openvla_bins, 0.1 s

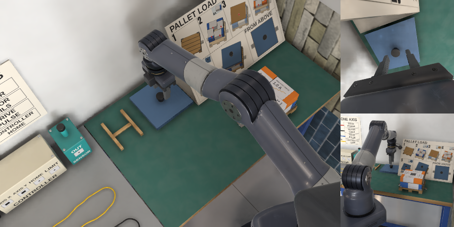R -29 -77 1228, 7 49 87, 62 66 -43, 48. Camera 1108, -7 -49 -87

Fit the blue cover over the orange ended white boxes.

127 129 131 128 128 128 110
